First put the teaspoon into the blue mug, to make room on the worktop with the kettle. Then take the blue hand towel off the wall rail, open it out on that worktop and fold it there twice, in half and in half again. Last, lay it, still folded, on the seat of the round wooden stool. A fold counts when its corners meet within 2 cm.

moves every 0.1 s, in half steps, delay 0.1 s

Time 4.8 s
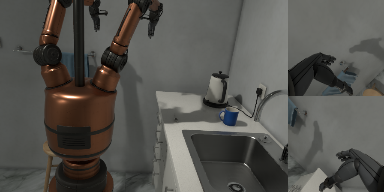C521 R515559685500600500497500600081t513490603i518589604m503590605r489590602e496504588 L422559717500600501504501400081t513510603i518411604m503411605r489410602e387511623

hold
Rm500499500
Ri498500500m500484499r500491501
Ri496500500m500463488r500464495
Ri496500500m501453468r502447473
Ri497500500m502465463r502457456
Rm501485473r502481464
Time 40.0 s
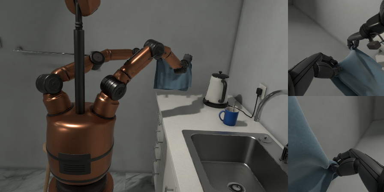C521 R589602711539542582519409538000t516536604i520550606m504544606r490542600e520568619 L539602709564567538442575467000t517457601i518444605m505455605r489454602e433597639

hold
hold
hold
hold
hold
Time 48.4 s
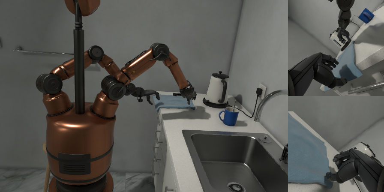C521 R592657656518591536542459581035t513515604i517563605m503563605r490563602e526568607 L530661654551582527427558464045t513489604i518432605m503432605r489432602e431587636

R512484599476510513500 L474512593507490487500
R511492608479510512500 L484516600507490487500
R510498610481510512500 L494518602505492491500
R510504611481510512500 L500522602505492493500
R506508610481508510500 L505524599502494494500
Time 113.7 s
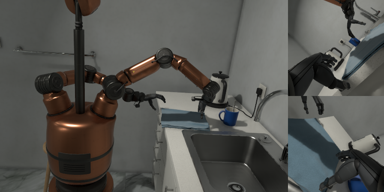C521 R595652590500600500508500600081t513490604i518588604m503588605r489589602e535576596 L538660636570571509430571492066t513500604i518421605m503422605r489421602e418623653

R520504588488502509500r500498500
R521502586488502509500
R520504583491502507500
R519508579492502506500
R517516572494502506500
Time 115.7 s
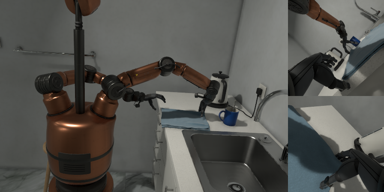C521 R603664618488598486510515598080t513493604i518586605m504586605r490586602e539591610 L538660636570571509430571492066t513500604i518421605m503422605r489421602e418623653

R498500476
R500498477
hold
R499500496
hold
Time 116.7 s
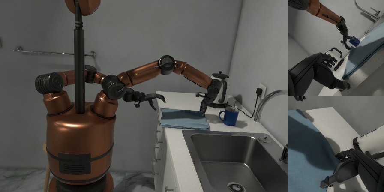C521 R603658610489599487509514599067t513499605i517579606m504580605r490581602e538587606 L538660636570571509430571492066t513500604i518421605m503422605r489421602e418623653

R498470446509500493500t499510500i500490500m499488500r500489500
R495480435511498493500t499511500i500489500m499488500r500488500
R494490428511498493500t500512500i500489500m500488500r500488500
R493498423509498493500t500510500i500489500m500488500r500488500
R494506421509498493500t500509500i500494500m500495500r500495500
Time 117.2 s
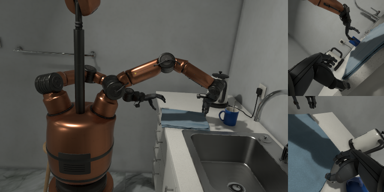C521 R602653593497600496509505600033t513516605i517562606m503561605r490562602e539583597 L538660636570571509430571492066t513500604i518421605m503422605r489421602e418623653

R494510428509498493500t500503500i500494500m500496500r500495500
R497508454t500501500i500498500m500499500
Rt501507498i500494499m500496499
R498500499500500500500t500503500i500499500m500499500
R498500499t500501500
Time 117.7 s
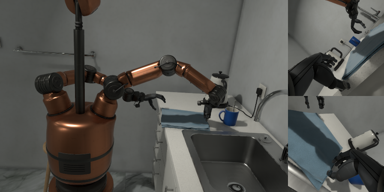C521 R601655583500600500508500600020t513523604i517555605m503556605r490557602e540584591 L538660636570571509430571492066t513500604i518421605m503422605r489421602e418623653

R501502496
R505516485501496504500
R508530471500492506500
R507536467500492506500
R505534472501494504500
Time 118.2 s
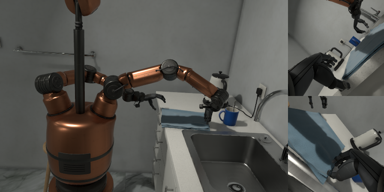C521 R603659579497600500504500600022t513522605i517556606m503556605r490557602e543590588 L538660636570571509430571492066t513500604i518421605m503422605r489421602e418623653

R503532484501496503500
R501528490
R500518487500498500500
R502506484
R500500481
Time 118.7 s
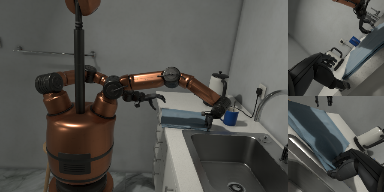C521 R604666574495600500501500600022t513522605i517556606m503557605r490557602e546599582 L538660636570571509430571492066t513500604i518421605m503422605r489421602e418623653

R500500481
R500500483
R500500483
R500500487
hold
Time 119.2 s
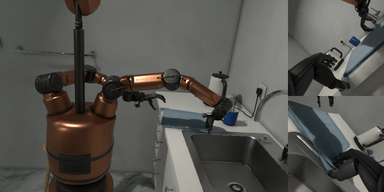C521 R604666570495600500501500600022t513522605i517557606m503557605r490557602e546601579 L538660636570571509430571492066t513500604i518421605m503422605r489421602e418623653

hold
Ri500500499
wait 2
R497486503
R493470508m500500499
R486464521
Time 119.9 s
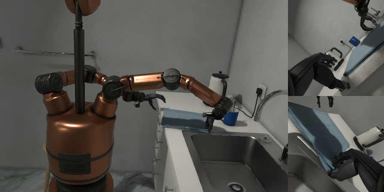C521 R603663570495600500501500600022t513522605i517557605m503557605r490557602e545598580 L538660636570571509430571492066t513500604i518421605m503422605r489421602e418623653

R481466531m501500500
R476468545i500500501m500500501
R473472548
R481482531
R492494510
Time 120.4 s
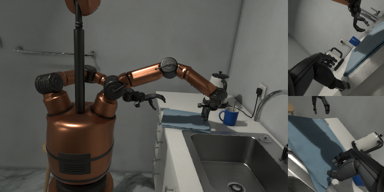C521 R597656580496600500501500600022t513522605i517557606m503557606r490557602e541586590 L538660636570571509430571492066t513500604i518421605m503422605r489421602e418623653

hold
hold
R508504477
R517510457
R520516448
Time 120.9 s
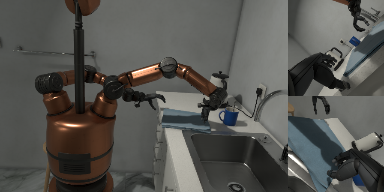C521 R599657576495600500501500600022t513522605i517557606m503557606r490557602e542589587 L538660636570571509430571492066t513500604i518421605m503422605r489421602e418623653

R517516451
R511518463
R506522477
R505522487
R501520492
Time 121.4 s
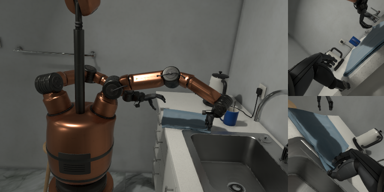C521 R602662567495600500501500600022t513522605i517557606m503557606r490557602e545598579 L538660636570571509430571492066t513500604i518421605m503422605r489421602e418623653

R499514491
R499512491
R500510494
R501510496
hold
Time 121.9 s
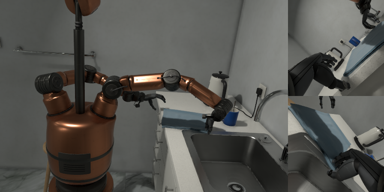C521 R602666565495600500501500600022t513522605i517557606m503557606r490557602e546601577 L538660636570571509430571492066t513500604i518421605m503422605r489421602e418623653

hold
hold
hold
Ri500499499
Rm500500499
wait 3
Rm500501501
R498502499
R499502497
hold
Ri500500501
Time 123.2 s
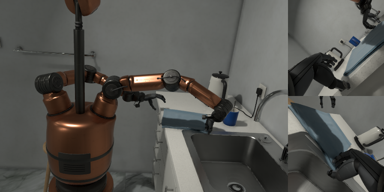C521 R602666565495600500501500600022t513522605i518557605m503557605r490557602e546601577 L538660636570571509430571492066t513500604i518421605m503422605r489421602e418623653

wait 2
R500504500
R500506500
R501506498
R501508498i501501500
Rm500501501
Ri500501499
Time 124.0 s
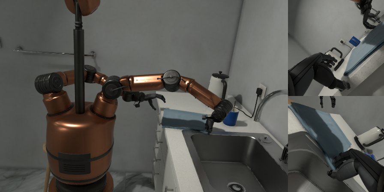C521 R602666565495600501501499600022t513522605i518557605m503557605r490557602e546601577 L538660636570571509430571492066t513500604i518421605m503422605r489421602e418623653

R499508497
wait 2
R500492500i500500501
R497478501
R495472509
R491470520
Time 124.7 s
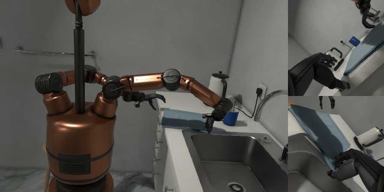C521 R602664565495600500501500600023t513522605i518557605m503557606r490557602e545600577 L538660636570571509430571492066t513500604i518421605m503422605r489421602e418623653

R485472531m500499500
R482472538
R478476545m500499499
R477478547
R485486531
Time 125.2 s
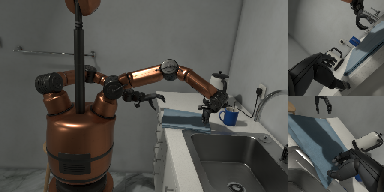C521 R597657575495600500501500600022t513522605i518557606m503556605r490557602e542589586 L538660636570571509430571492066t513500604i518421605m503422605r489421602e418623653

hold
hold
hold
R467494497510510497500t500494500i500505500m500506500r500506500 L508512488500498506500t500504500i500496500m500496500r500496500
R434490494522520493500t500488500i500512500m500512500r500510500e467438493 L517526476499498510500
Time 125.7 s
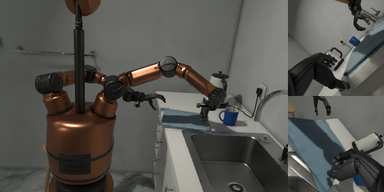C521 R595656578496600501502499600022t513522605i518557606m503557605r490557602e541586589 L539661635570571509429570491067t513500604i518421605m503421605r489421602e418623653

R420486491527522488500r500510500 L517532476499500510500
R420488493525522488500m500507500r500507500 L515532482499500508500
R423492496525522490500 L514528490500500506500
R422496498526520492500 L513528494
R420502499526522492500 L508528496
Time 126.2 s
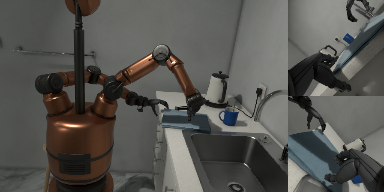C521 R574653577509597525521474594046t513510605i518569606m503569605r489569602e531570586 L543669631564576508424565491074t513504604i518417605m503418605r489417602e426622648

R417506501527522490500 L503522499e499528497
R416512503527522490500 L500512500
R415516506527522490500
R416520509527520490500
R416520509527520490500e516534448
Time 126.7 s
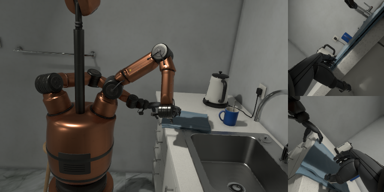C521 R552656578525586544536449578046t513510605i518569606m503569605r489569602e530568580 L544673630564576509424564491074t513504604i518417605m503417605r489417602e427627647

R417520507525522490500e514538431
R421516506524520492500e516550429
R452510504517512495500
R484504503
hold
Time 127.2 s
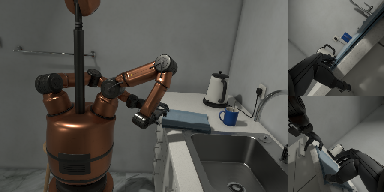C521 R535660580539574555543433560046t513510605i518569606m503569605r489569602e534579565 L544673630564576509424565491074t513504604i518417605m503417605r489417602e427627647

hold
L500504500
L498506499
L487504500i500501501
L477504500m500501500
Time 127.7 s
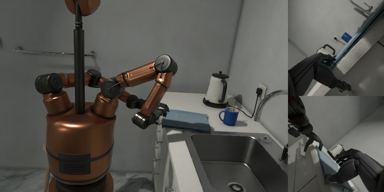C521 R535660580539574555543433560046t513510605i518569606m503569605r489569602e534579565 L544674630564576509424565491075t513504604i518416605m503416605r489417602e427628647

L470502500
L470502500
L471502498i500503501m500503500
L473502499
L481502500i500504500
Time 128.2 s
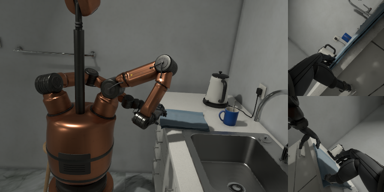C521 R535660580539574555543433560046t513510605i518569606m503569605r489569602e534579565 L536674630564576509424565491076t513504604i518416605m503416605r489417602e421627651

hold
Li499504500
Lm500503500
hold
R504496501493496502500t500512500i500488500m500488500r500488500 L496502499i500504501
R513492507483488505500 L487502500
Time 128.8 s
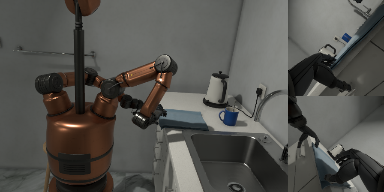C521 R535660580538575554543433561045t513510605i518568606m503568605r489569603e534577566 L535674630564576509424565491075t513504604i517417605m503417605r489417602e419627652

R518490509476482508500t500504500i500498500m500499500r500494499 L484496498m501503500
R518488509473480510500t501516496i500493498m500496499r500497499 L489486494501500498500i500504501
R518488509473480510500t500505499i500495499m500498500 L493480489500500494500t500488500i500513500m500512500r500511500
R520490509473480510500t501516495i499487497m500492498r500498500 L495480485500500487500t500490501i500504500m500503500r500507500
R520490509473480510500t500495502i500501501m500498501 L495486485500500487500t500497500m499504500r500502500
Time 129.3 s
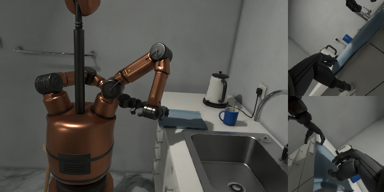C521 R539658582525587543536451579018t513527603i518556605m503558605r489558602e526565576 L532671629566575509426567491067t513502605i517423606m504422605r489419603e417626653

R518492509473480510500t501505499i500498500m500498500 L498492493t500497499i500503499m500504500r500504500
R518494510476482508500t499491502i500505501m500502501 Lt500498499i500503499
R519496511476482508500m500501500 Lt500496500i500504500
R519498511473480510500 Lt500490500i500505500m500503500r500502500
R519500511473480510500t500497501 Lt500498500i500501500m500501500
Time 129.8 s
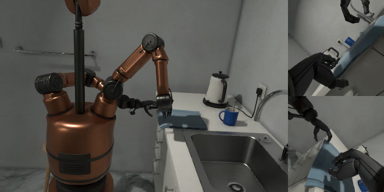C521 R544656584509597521522477595020t512524604i517555605m503557605r489557602e514553583 L532669627570571509430571491051t513493604i517429605m504429605r489428602e416629653

R519502511474480508500
R519502511474480508500 Lm500499500
R514500509480486508500
R507498505490494503500
hold
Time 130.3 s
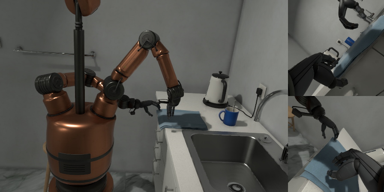C521 R548657586500600501507499600022t512522605i517556605m503557605r489557602e511551585 L532669627570571509430571491049t513491604i517430605m504430605r490428603e416629653

R498500499500500500500
hold
R499508497499498502500
R498524493501496503500
R496534492501496504500
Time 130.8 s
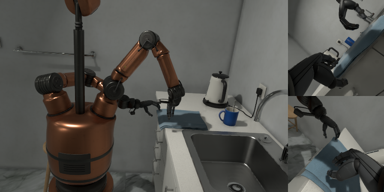C521 R548659586499600500505500600022t512522605i517556605m503557605r489557602e514553586 L532669627570571509430571491049t513492604i517430605m504429605r490428602e416629653

R498534493501496504500
R498528495
R499522497
R498514499
hold
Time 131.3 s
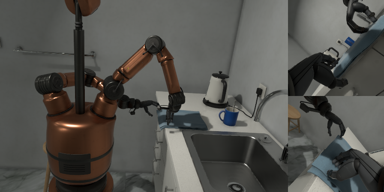C521 R548666585497600500503500600022t512522605i517556605m503557605r489557602e520558587 L532669627570571509430571491050t513492604i517430605m504429605r490428603e416629653

hold
hold
R500502500
Rt500506500i500497501m500495501r500496500
hold
Rt500506500i501495500m500495500r500496500
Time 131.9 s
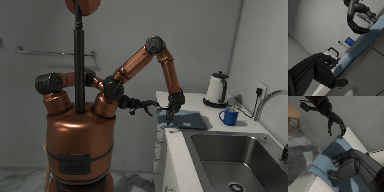C521 R548667585497600500503500600016t512525605i517554606m503554606r489554602e520558587 L532669627570571509430571491050t513492604i517430605m504429605r490428603e416629653

Rt500506499i501493499m500493499r500495500
Rt500506500i500494500
Ri500495500m500494500r500495500
Rt500505500i500495500m500494500r500495500
Rt500507499i500493499m500494499r500495500
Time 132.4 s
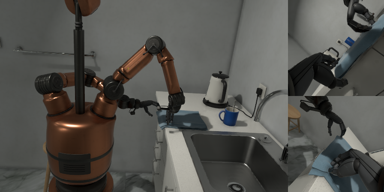C521 R548667585497600500503500600005t512530605i518548606m503548606r489548602e520558587 L532669627570571509430571491050t513492604i517430605m504429605r490428602e416629653

Rt500508499i500493499m500493499r500495500
Rt500505499i500493498m500493499r500495500
Rt500506499i500496499m500497499r500494500
Rt501513496i499495498m501496497r500495500
Rt502519494i498492497m501495497
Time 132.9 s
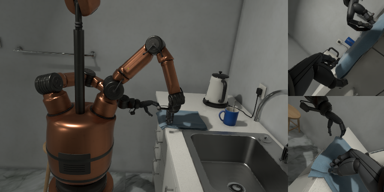C521 R548666585497600500503500600002t512529606i519543606m503544607r489541603e520558587 L532669627570571509430571491050t513492604i517430605m504429605r490428602e416629653

Rt502522492i498490496m501493497
hold
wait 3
R501492498
R503482497499500502500
R503476497
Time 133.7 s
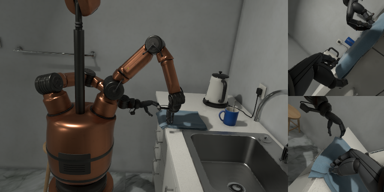C521 R548665584497600500503500600000t512531606i517543606m503544607r489539602e520558587 L532669627570571509430571491050t513492604i517430605m504429605r490428603e416629653

R501476498
R500484500
R500494500
hold
hold
R498510499
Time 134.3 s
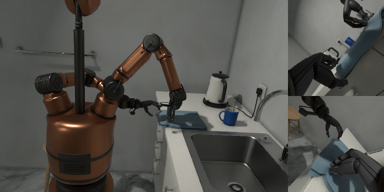C521 R548661584496600500503500600000t512531606i517543606m503544607r489538602e517555586 L532669627570571509430571491050t513492604i517430605m504429605r490428602e416629653

R497520501
R497526503
R497524503i500490496m501494496
Rt502514495i501495498m500498497r500505500
R500504500t501500498i501506500m500507499r499511500
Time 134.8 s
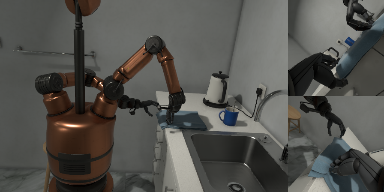C521 R548667585496600500503500600000t512531606i517543606m504544606r489538602e520558587 L532669627570571509430571491050t513492604i517430605m504429605r490428603e416629653

Rt501491499i500514501m500511500r500517500
Rt501489499i500514499m500512499r500512500
Rt500489500i500512499m500511500r501508500
Rt500491499i500509498m500508499r500505500
Rm500506500
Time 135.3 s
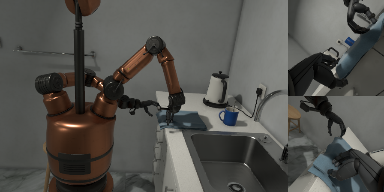C521 R548667585496600500503500600021t513523604i518556605m503556605r489554602e521558587 L532669627570571509430571491050t513492604i517430605m504429605r490428602e416629653

Rt500495500r500502500
R500496500t500505500i500501501m500501501r500499500
R500494500t501513499i500496501m500498501
Rt501518497i500492500m500496500
Rt501513497
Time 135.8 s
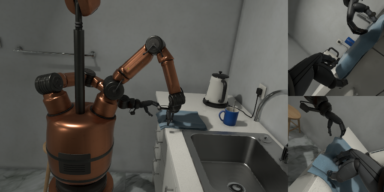C521 R548666585496600500503500600021t513526603i518560605m503560605r489556602e520558587 L532669627570571509430571491050t513492604i517430605m504429605r490428603e416629653

Rt501508498i500495499m500496499r500498500
Rt500501500i500498500r500497500
Rt499497501i500501500m500499500
Rt499495502r500498500
Rt499495502i500502501
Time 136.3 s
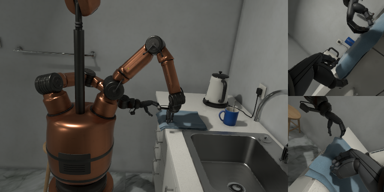C521 R548666585496600500503500600008t513534602i518554604m503555604r489553602e520558587 L532669627570571509430571491050t513492604i517430605m504429605r490428602e416629653

Rt500498501i500500501r500499500
Rt501504499i500497500m500498500
Rt501509497i500494499m500497500r500499500
Rt501509497i500495498m500496499r500499500
Rt500507498i500496499r500498500
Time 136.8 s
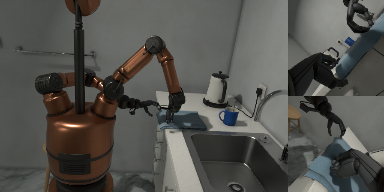C521 R548666585496600500503500600001t514538601i518550604m503553604r489552602e520558587 L532669627570571509430571491050t513492604i517430605m504429605r490428602e416629653

Rm500498500
Ri500498500r500498500
Rt499493504i500500502m500498502r500495500
Rt499494504i500499501m500498501
Rt499496503i500497501m500496501r500495500
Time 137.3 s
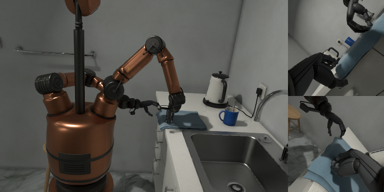C521 R548666585496600500503500600000t513537603i518550605m503550605r489548602e520558587 L532669627570571509430571491050t513492604i517430605m504429605r490428603e416629653

Rt500501501i500495500m500495500r500495500
Rt500504500i500495500m500495500r500495500
Rt500505500i500494500m500494500r500495500
Rm500497500r500497500
R499490497503500499500t500491500i500511499m500511499r500517501
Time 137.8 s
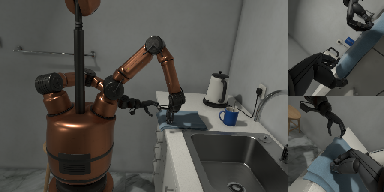C521 R548666585496600500503500600000t512537605i518545606m503544606r489540602e520558587 L532669627570571509430571491050t513492604i517430605m504429605r490428602e416629653

R495478496505504498500t501475500i501524500m500523500r499530501
R491474495510508495500i500522499m500519500r500522500
R487476493515512493500t500481499i499515499m500514500r501509499
R482484491520516492500m500507500r501505499
R480488491524520492500m500504500
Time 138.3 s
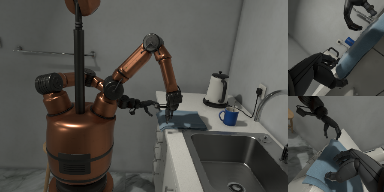C521 R546661584501600509510491599042t513512605i518568605m503566605r489565603e517556585 L532669627570571509430571491050t513492604i517430605m504429605r490428602e416629653

R481490489526522492500
R479492488527522490500
R478496490527520490500
R478498490527520490500
R478500490525522490500
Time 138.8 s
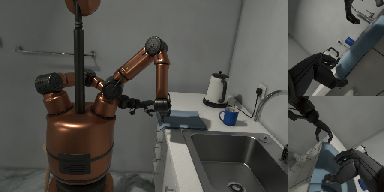C521 R540659582514594532527465590046t513510605i517569605m503568606r489569603e521559580 L532669627570571509430571491050t513492604i517430605m504429605r490428603e416629653

R476504490525522490500
R475508491527520490500
R475512491527520490500
R476514490527522490500
R476512490527522490500
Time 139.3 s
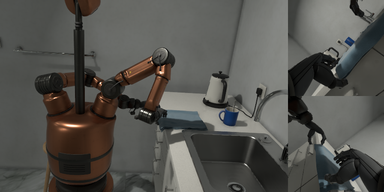C521 R535660579531582549540442571046t513510605i517569605m503568606r489569603e531571571 L532669627570571509430571491050t513492604i517430605m504429605r490428602e416629654

R481508493520516492500
hold
hold
R500500500
hold
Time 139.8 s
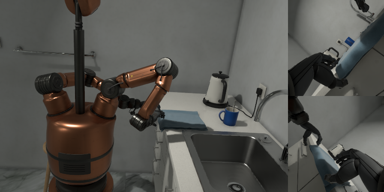C521 R532661578539574555543433560046t513510605i517569605m503568606r489569603e535582563 L532669627570571509430571491050t513492604i517430605m504429605r490428603e416629653

R503500497t500497500i500503500m500503500r500503500
R520502492503496497500
R534504487506492496500
R536508487506494496500
R529512491505496498500
